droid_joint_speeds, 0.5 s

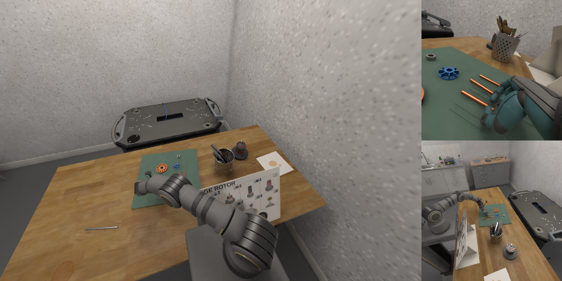R joints -42 80 4 56 131 -74 -5, 499 229 19, 42 -10 -90, -12 -99 5, 5, tips 15 27 91, 15 52 92, 5 36 62. Torso joints 593. Base. Camera 17 136 817, 67 -21 -71, -30 -95 0

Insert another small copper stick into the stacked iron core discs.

[0.00, 0.00, 0.00, 0.00, -0.01, 0.01, 0.00, 0.95, 0.001, 0.004, 0.001, 0.000, -0.003, 0.000, 0.000, 0.000, 0.000, 0.000, 0.000, 0.000, 0.000]
